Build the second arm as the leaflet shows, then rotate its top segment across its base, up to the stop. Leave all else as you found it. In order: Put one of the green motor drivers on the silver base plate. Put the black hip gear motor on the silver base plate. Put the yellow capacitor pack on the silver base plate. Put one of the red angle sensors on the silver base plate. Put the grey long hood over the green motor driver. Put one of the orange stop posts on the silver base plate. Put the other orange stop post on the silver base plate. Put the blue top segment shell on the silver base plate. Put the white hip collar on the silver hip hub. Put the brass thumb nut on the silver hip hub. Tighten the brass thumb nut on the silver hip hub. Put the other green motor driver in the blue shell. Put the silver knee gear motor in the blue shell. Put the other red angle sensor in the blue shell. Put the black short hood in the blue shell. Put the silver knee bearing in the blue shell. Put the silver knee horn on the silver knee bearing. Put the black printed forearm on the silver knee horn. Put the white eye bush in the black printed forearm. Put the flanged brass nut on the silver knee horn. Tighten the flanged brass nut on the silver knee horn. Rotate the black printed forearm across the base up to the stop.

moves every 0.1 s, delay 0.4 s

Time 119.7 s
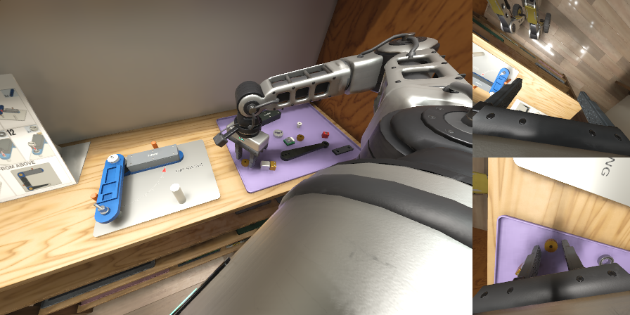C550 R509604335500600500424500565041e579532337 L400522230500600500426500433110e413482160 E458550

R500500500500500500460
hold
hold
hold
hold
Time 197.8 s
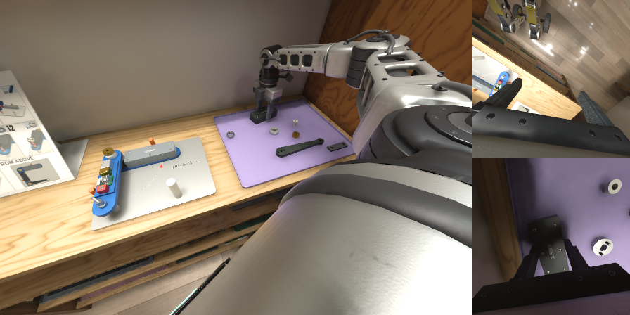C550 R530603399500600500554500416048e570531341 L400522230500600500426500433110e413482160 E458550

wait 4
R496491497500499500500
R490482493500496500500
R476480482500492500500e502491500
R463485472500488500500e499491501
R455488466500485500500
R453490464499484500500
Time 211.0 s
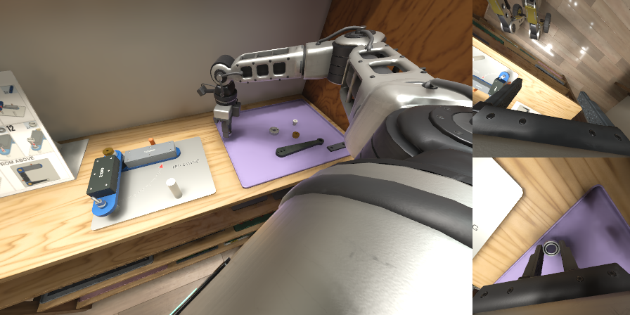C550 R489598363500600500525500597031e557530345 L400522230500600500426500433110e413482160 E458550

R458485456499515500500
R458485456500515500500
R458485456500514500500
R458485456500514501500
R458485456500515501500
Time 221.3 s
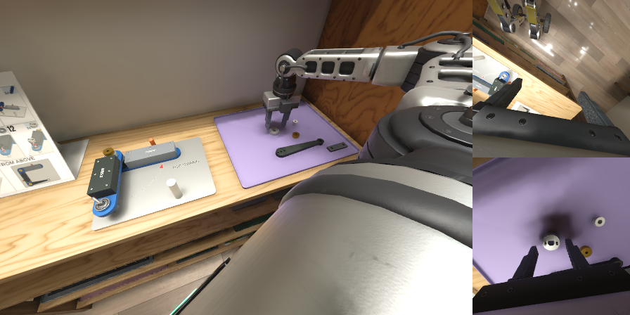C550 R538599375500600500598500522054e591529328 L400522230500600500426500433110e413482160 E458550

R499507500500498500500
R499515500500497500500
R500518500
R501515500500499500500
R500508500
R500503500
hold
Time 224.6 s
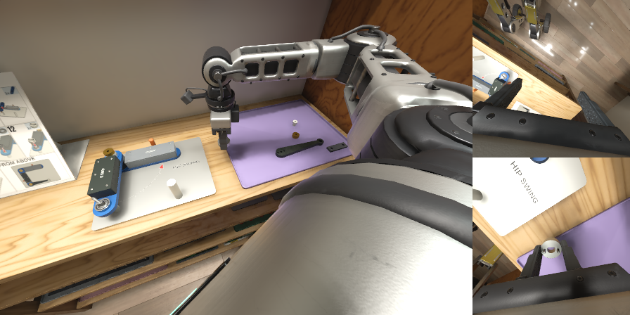C550 R489588340500600501488499599036e564530343 L400522230500600500426500433110e413482160 E458550

R450488465500458501500
R450488465500458500500
R451488465500458500500
R451488465499458500500
R450488465500458501500
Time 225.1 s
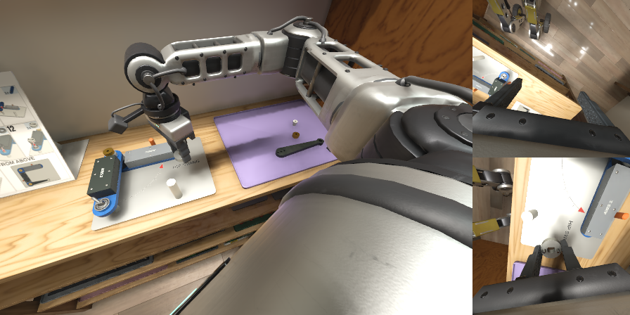C550 R463581321500600500421500562036e533528347 L400522230500600500426500433110e413482160 E458550

R451491466500458501500
R456499469500462501500
R463508474500469500500
R478514485500481500500
R491516495500492501500
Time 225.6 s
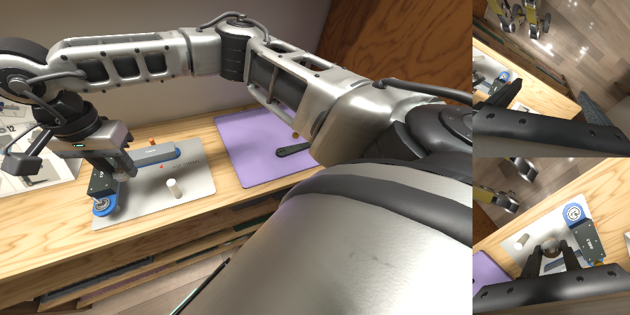C550 R433575301500600500402501480036e497525333 L400522230500600500426500433110e414482160 E458550

R498511500
hold
hold
hold
hold
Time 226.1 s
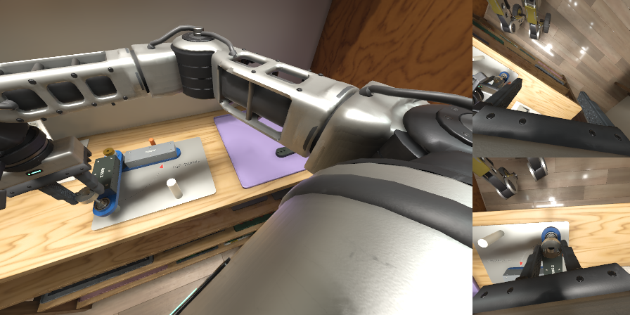C550 R423580293500600500413500451036e488527324 L400522230500600500426500433110e413482160 E458550

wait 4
R500507500
R501514500
R501515500
R500511500
R500506500500499500500
R500503501
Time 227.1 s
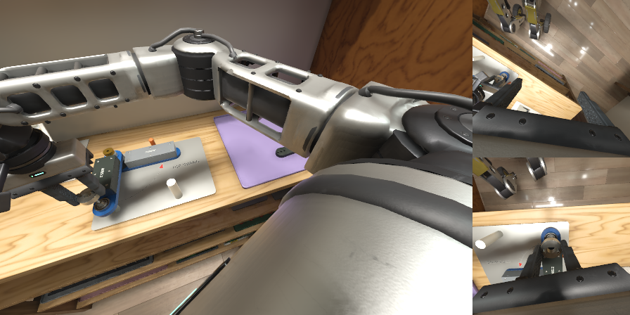C550 R423582293500600500413500451036e488529325 L400522230500600500426500433110e413482160 E458550

R500501501500500500500
R499501500500502500500
R500501499
R500501499500500500500
R501501500500499500500
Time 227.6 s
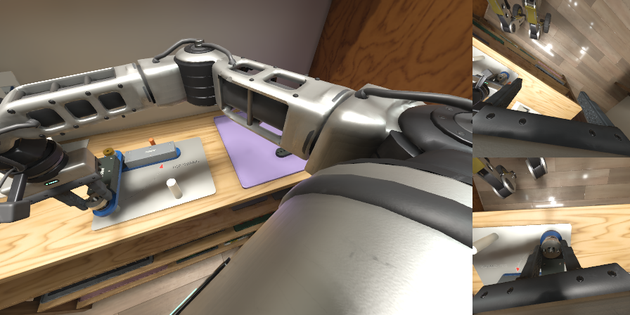C550 R423587293500600500413500451036e488531325 L400522230500600500426500433110e413482160 E458550

R501501500500498500500
R500501500500499500500
R500502500
hold
hold
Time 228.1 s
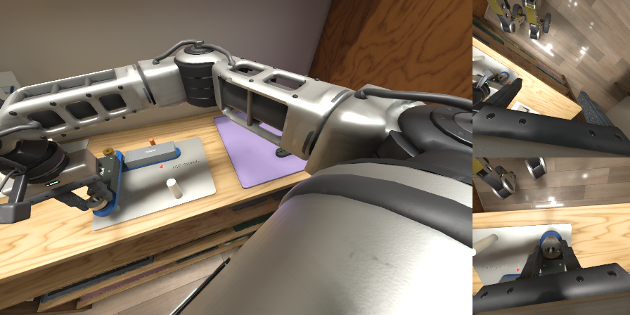C550 R423587293500600500413500451036e488531325 L400522230500600500426500433110e413482160 E458550

hold
R500505500
R500510500
R500512500
R500512500
R500513500
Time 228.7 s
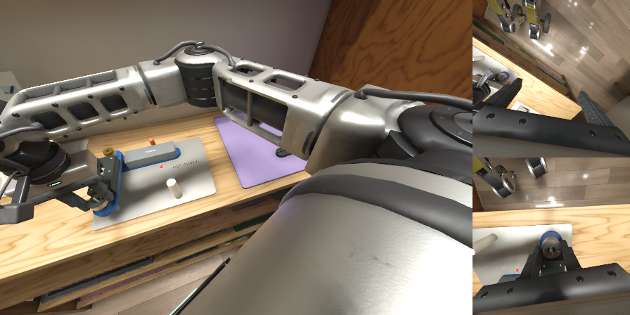C550 R423588293500600500413500451036e488531325 L400522230500600500426500433110e413482160 E458550

hold
hold
hold
R501504500
R501499500
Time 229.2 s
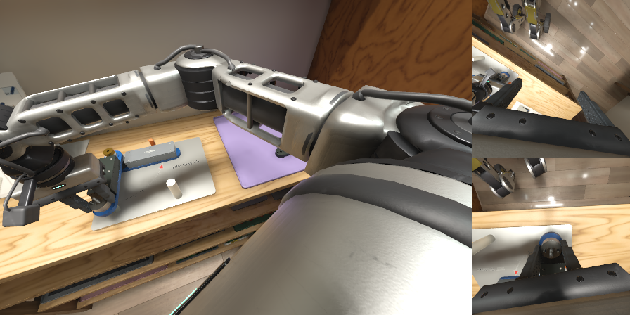C550 R422590293499600500413500451037e487533325 L400522230500600500426500433110e413482160 E458550

R500498500
hold
hold
hold
R500499500500501500510
R500500500
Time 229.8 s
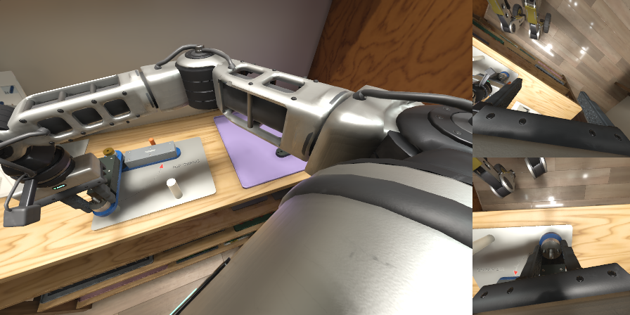C550 R423590293500600500413500451036e488532325 L400522230500600500426500433110e413482160 E458550

hold
hold
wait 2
R502488500
R504475502500501499500
R513463510500506500500
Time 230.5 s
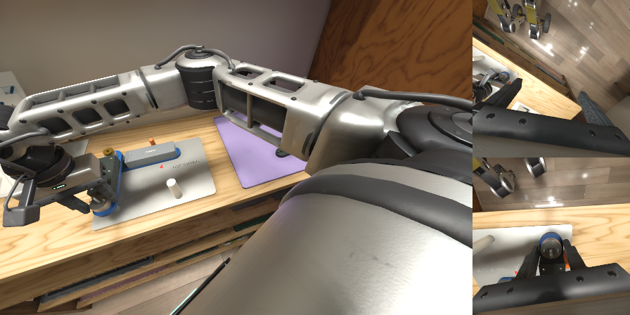C550 R423590293500600500413500451046e488532325 L400522230500600500426500433110e413482160 E458550

R524459518500511500500
R537466527500516500500
R546478531500519500500
R552489533499521500500
R554497534499522499500
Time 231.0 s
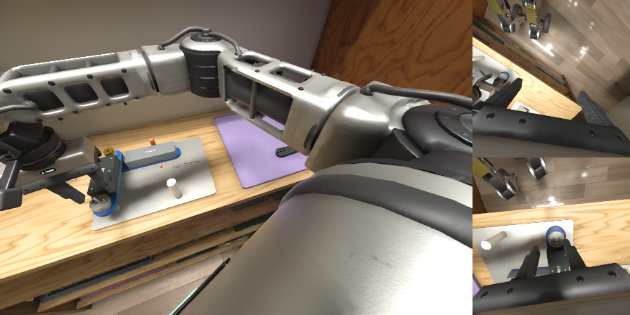C550 R429576297500600500409500459046e493525330 L400522230500600500426500433110e413482160 E458550

R556504533500523499500e558501521
R556507531500522499500e561502516
R557510529500522499500e565503511
R557513528500522499500
R557514527500522499500
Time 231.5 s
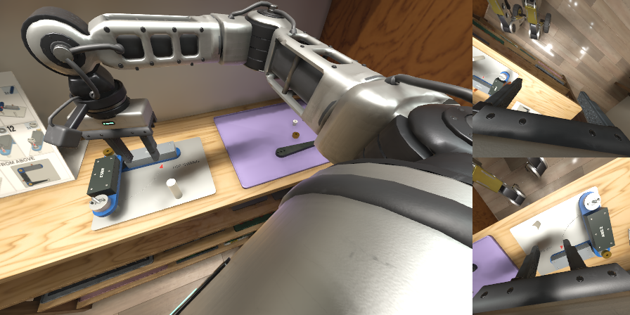C550 R455571315499600500400499496046e521523344 L400522230500600500426500433110e413482160 E458550

R557515526500522499500
R558516524500522500500
R558516523500522500500
R558516521499522499500
R558516520500522499500
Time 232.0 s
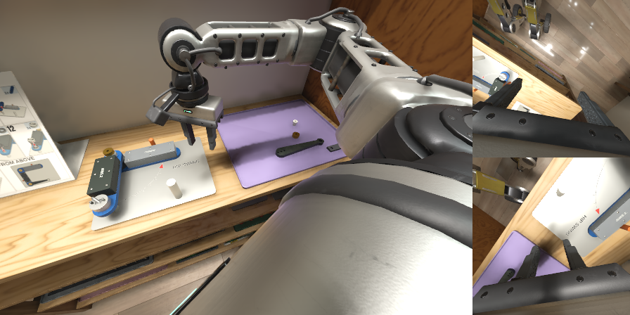C550 R486577329500600500407500536046e556526345 L400522230500600500426500433110e413482160 E458550

R558516520500522500500
R559516519500522500500
R559516518500523499500
R558516516500523499500
R554519514500522500500e527496464
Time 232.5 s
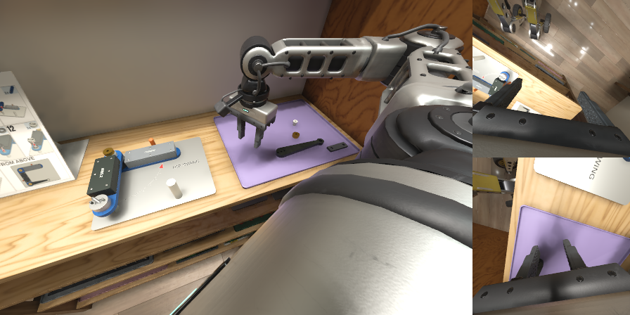C550 R514584340500600500426500568046e583529334 L400522230500600500426500433110e413482160 E458550

R547522512500519500500e519499471
R529522507500511500500
R513519503500505499500
R503511501
hold
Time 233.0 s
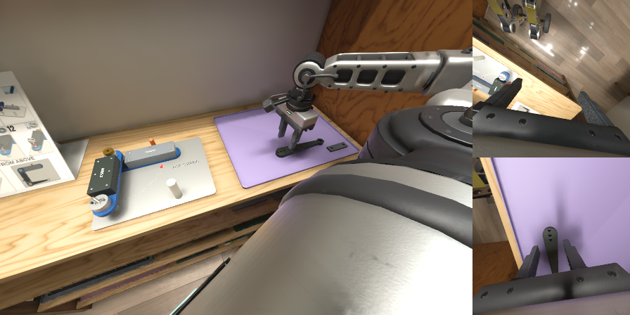C550 R546595349499600500463500593046e605526310 L400522230500600500426500433110e413482160 E458550

hold
hold
hold
R499506500
R499512501
R499514501
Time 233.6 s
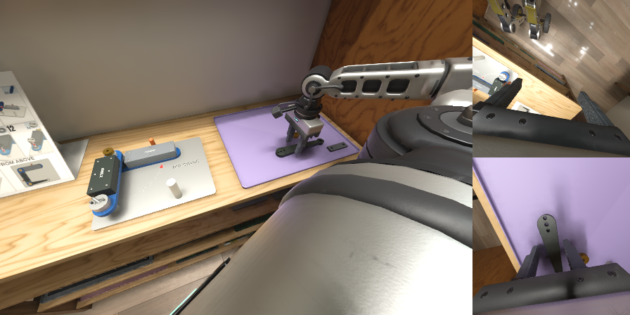C550 R550600350500600500467500594046e606526309 L400522230500600500426500433110e413482160 E458550

R500511500
R500506499501499500500
hold
R500500500
hold
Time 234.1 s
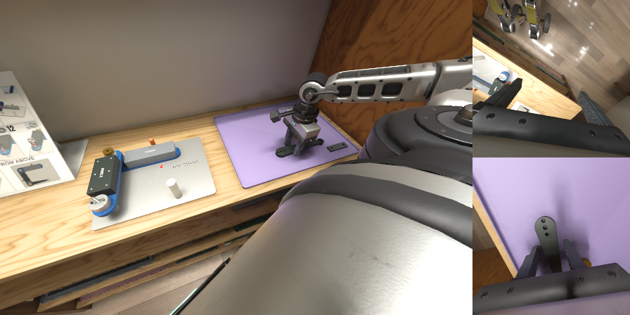C550 R549605350500600499467501594046e605526311 L400522230500600500426500433110e414482160 E458550

R500500500500500500460
R500500500500500500460
R500500500500500500465
hold
hold
hold
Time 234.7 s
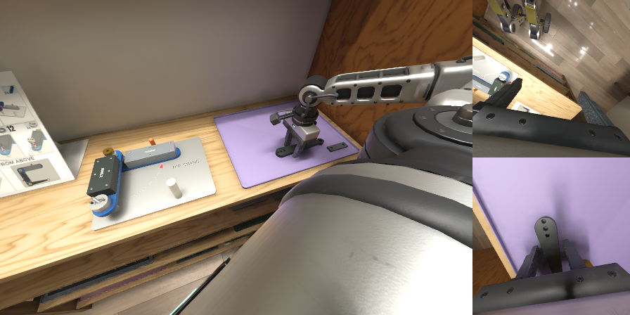C550 R549606350500600500466500594030e605526311 L400522230500600500426500433110e413482160 E458550

R496489499
R490479498
R474475493
R457477488
R446481485
R443484484
R442486482
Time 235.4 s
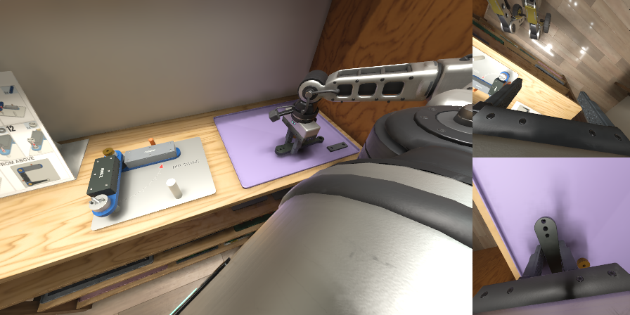C550 R546600350500600501466499594030e604526312 L400522230500600500426500433110e413482160 E458550

R442487480e455504539
R443487479e450500536 Le499499499
R444487479e447499532
R444487478500501501500e441499527
R444487476e439497522
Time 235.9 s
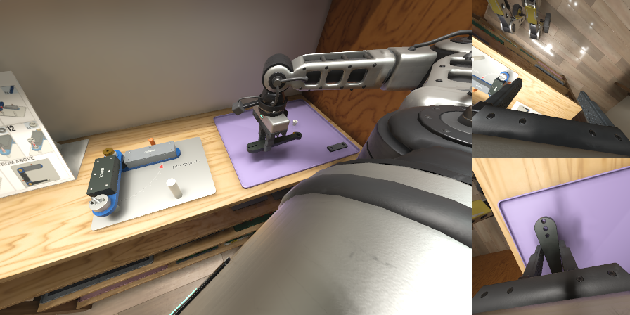C550 R520591342501600501466500594030e590529328 L400522230500600500426500433110e413482160 E458550

R444487475e437495517
R445487474
R446487474
R447487472
R447487471
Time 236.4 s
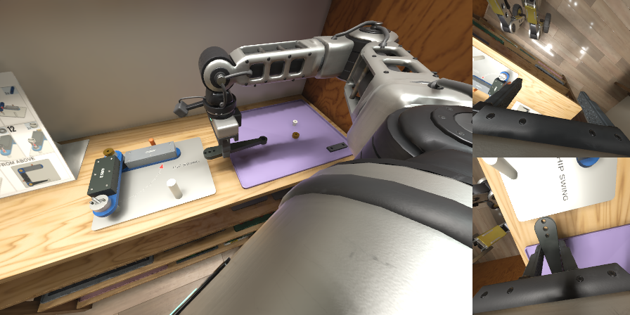C550 R487584328500600500467500594030e553528346 L400522230500600500426500433110e413482160 E458550

R447487469
R448488468
R450490467
R453499469
R460509472
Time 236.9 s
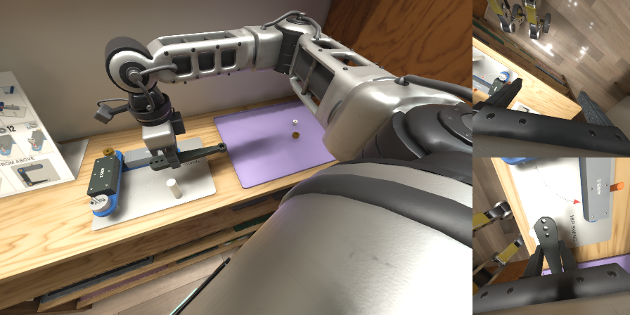C550 R458577313500600500467500594030e519525344 L400522230500600500426500433110e413482160 E458550

R475516483
R490517494
R498512500
hold
hold
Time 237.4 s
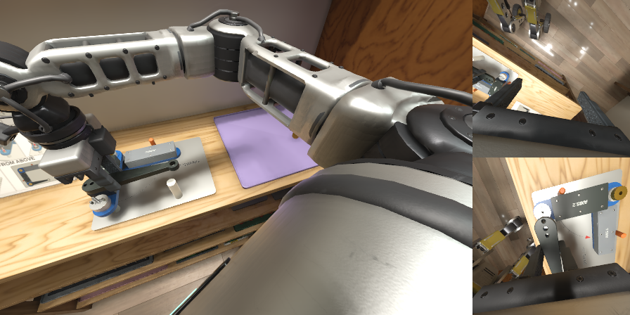C550 R434576297501600500467500594030e496525332 L400522230500600500426500433110e414482160 E458550

R501500500
hold
hold
hold
R500501500
R500502500
